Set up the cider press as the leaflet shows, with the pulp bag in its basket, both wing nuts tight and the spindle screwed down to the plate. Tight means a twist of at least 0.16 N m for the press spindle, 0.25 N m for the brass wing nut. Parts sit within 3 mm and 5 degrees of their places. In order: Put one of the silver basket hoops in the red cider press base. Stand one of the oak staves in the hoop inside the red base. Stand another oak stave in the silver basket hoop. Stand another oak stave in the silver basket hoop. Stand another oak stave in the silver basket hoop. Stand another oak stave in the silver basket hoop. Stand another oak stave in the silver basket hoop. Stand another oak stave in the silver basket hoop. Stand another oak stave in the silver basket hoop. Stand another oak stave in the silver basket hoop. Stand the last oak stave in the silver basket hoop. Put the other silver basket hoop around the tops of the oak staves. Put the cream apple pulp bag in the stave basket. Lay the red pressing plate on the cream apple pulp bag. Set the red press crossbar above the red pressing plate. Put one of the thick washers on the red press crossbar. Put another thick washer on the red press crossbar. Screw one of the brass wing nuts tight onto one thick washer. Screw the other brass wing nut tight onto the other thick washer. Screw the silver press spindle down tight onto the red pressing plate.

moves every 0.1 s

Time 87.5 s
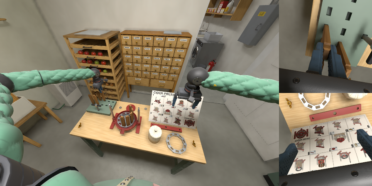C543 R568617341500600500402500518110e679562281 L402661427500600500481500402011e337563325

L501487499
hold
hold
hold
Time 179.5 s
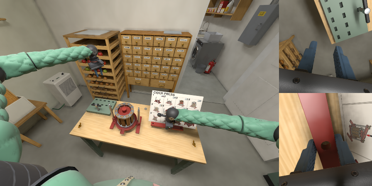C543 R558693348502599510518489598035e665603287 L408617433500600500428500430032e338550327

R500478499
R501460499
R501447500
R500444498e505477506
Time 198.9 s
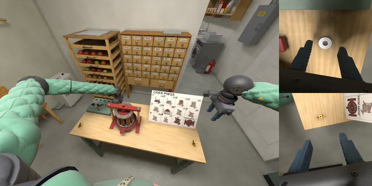C543 R602617325500600500517500599050e693563236 L447695409500600500541500591047e357580343

L500512499
L500509499501500500500
L499508499
L499504499
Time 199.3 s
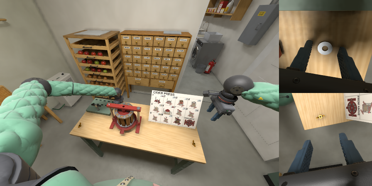C543 R602617324500600500517500599050e693563236 L447702409500600500541500591047e358582344

hold
hold
L500499499500500500460
L500499499500500500460
L499499499500500500460
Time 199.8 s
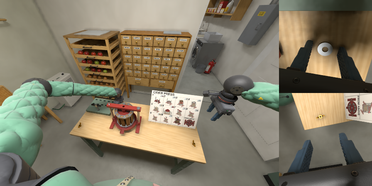C543 R602617325500600500517500599050e693563236 L447702409500600500541500591036e359582344

L499499499500500500464
hold
hold
L499493499
L499484499e502493503
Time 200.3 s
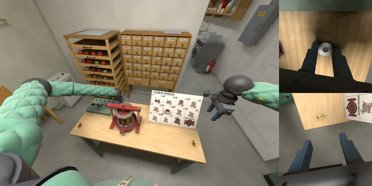C543 R602617324500600500517500599050e693563236 L447701409500600500541500591025e358582344

L499478500
L500479499
L500485499
L499493499
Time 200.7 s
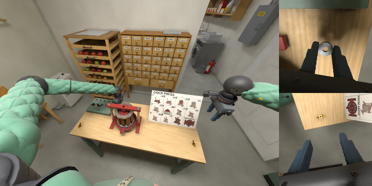C543 R602618324500600500517500599050e693563236 L447694409500600500541500591025e356578343

hold
L499499499
hold
L499489499
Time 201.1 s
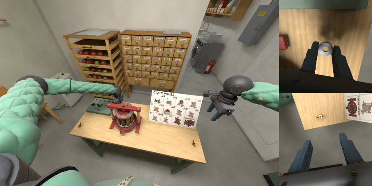C543 R602618324500600500517500599050e693563236 L447693409500600500541500591025e356578343

L499473498
L499458497e495483499
L499449494e492479497
L498448490e491480495
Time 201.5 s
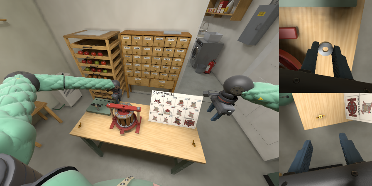C543 R602617324500600500517500599050e693563236 L447675407500600501541499591025e352571340

L497448485e487481491
L496450481e487482490
L495451477e486484488
L494452473e485483486
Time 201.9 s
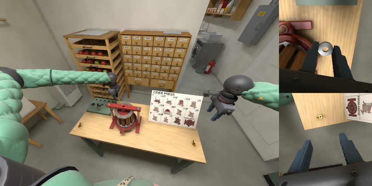C543 R602617325500600500517500599050e693563236 L445654399500600501541499591025e344562334

L494456468e484486484
L493460465e484487483
L492463461
L492466459
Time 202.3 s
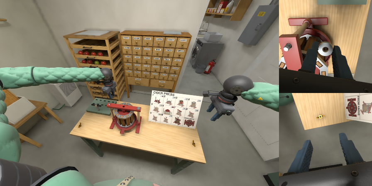C543 R602618325500600500517500599050e693563236 L443639386500600501541499591025e335556324

L492472459
L493478463
L494484471
L496490481
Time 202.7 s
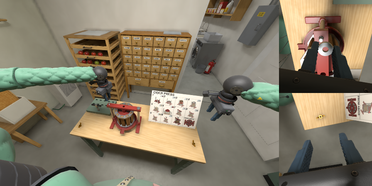C543 R602618325500600500517500599050e693563237 L439629371500600501541499591025e328555315

L499496492
L500498497
L500499499
hold
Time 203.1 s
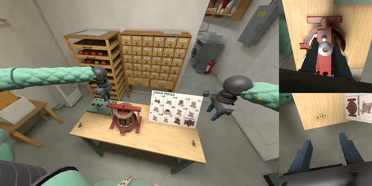C543 R602618325500600500517500599050e693563237 L439629369500600500541500591025e327555314

hold
hold
L500499498
L500499498
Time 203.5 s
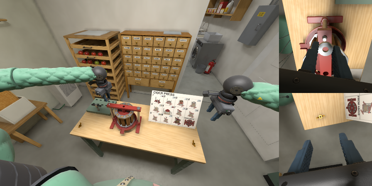C543 R602618325500600500517500599050e693563237 L439629369500600500541500591025e327555314

hold
hold
L500502498
L500506497e502499504
L500509497
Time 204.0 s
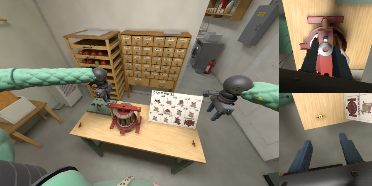C543 R602617325500600500517500599050e693563237 L439630369500600500541500591025e327554314

L500509498
L499509499
L499510499
L500510499
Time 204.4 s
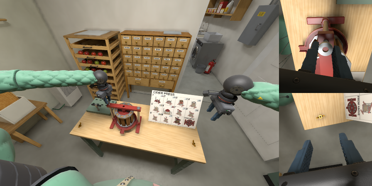C543 R602617325500600500517500599050e693563237 L439635368500600500541500591025e327555315

L500510499
L500509499
L500509499
L499510499
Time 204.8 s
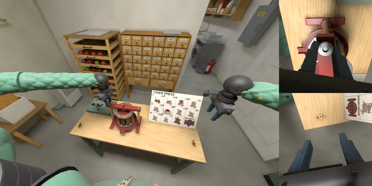C543 R602617325500600500517500599050e693563237 L440640369500600500541500591025e328557315

L499509498
L500505498
L500501499
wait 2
L500500499500500500515
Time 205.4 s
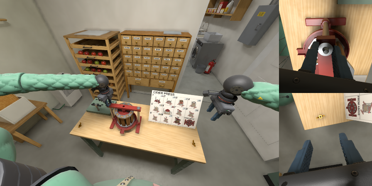C543 R602617325500600500517500599050e693563237 L439642369500600500541500591025e328558316

hold
hold
L499499499
L499490499
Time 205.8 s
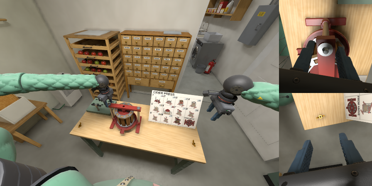C543 R602617325500600500517500599050e693563237 L440642368500600500541500591040e328558316

L498474499500501500500e499490500
L487473497500505500500
L470489493500512500500
L457510491500517500500
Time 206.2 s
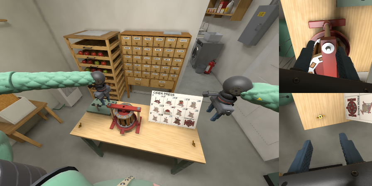C543 R602618325500600500517500599050e693563237 L433636367500600500549500587040e323556309

L452522491500519500500
L453529491500519500500
L454531492500519500500
L455532492500519500500
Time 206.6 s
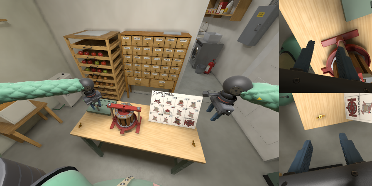C543 R603618325500600500517500599050e694563237 L416646365500600500569500573040e316560292

L456531491501518500500
L455531491501518500500
L455531490500519500500
L454531491500519501500
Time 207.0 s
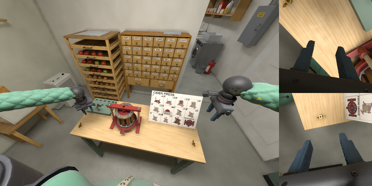C543 R603618325500600500517500599050e693563237 L394662361501600500588500548040e310561278

L455531491500519501500
L456530492501518500500
L456532492501518500500
L461533492500516500500
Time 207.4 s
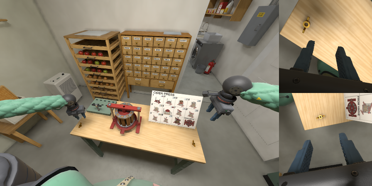C543 R603618326500600500517500599050e694563238 L375676358500600500598500522040e308561269

L466535492500514500500
L476531495501510500500
L487527497501506501500
L494519498500503501500
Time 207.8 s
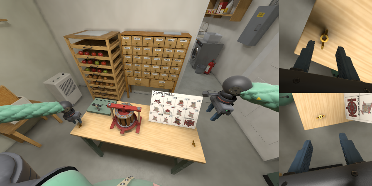C543 R603618326500600500517500599050e694564238 L364690356500600500600500506040e309562269

L499507499
hold
hold
hold
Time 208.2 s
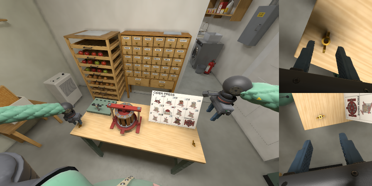C543 R603618325500600500517500599050e694563237 L363693356500600500600500505040e309562270

hold
hold
L502498500
L502498500
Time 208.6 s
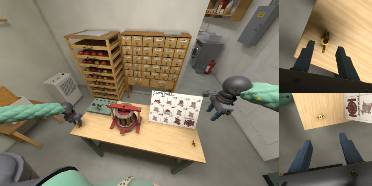C543 R603618326500600500517500599050e694563238 L364693356500600500600500505040e309562270

hold
hold
L501507499
L500516499
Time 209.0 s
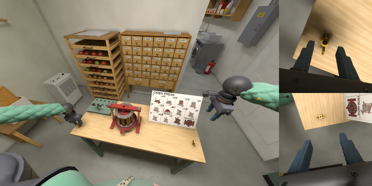C543 R603618326500600500517500599050e694563238 L364695357500600500600500505040e309563272

L500517499
L500514499
L501511499
L501508499
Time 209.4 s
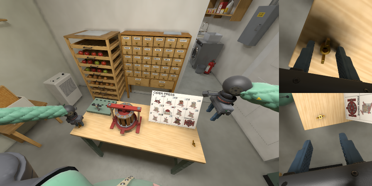C543 R603618325500600500517500599050e694563237 L364702356500600500600500505040e310565275

L501504498
hold
hold
L500498499500500500460
hold
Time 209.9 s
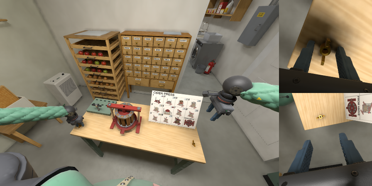C543 R603618325500600500517500599050e694563238 L364702356500600500600500505040e310565276

hold
hold
L501497499
L501488499
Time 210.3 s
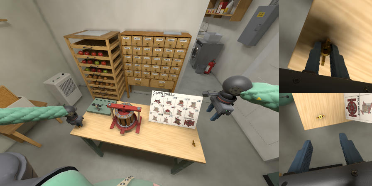C543 R603618325500600500517500599050e694563237 L364702356500600500600500505018e310565276

L501479499
L500477499
L501481499
L501489499
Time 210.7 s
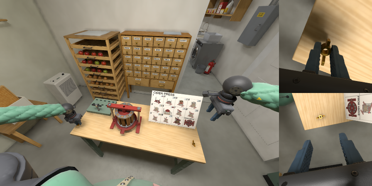C543 R603618325500600500517500599050e694563238 L364695356500600500600500505018e309563272

hold
hold
L505482500501498500500
L511466501501496500500
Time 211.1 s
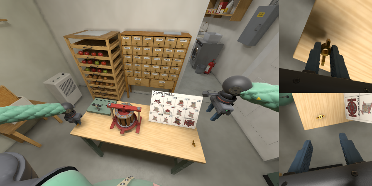C543 R603618325500600500517500599050e694563237 L364691356500600500600500506018e309562270

L520458502500493500500
L530457503499490500500
L535460505499487500500
L539462506500486500500
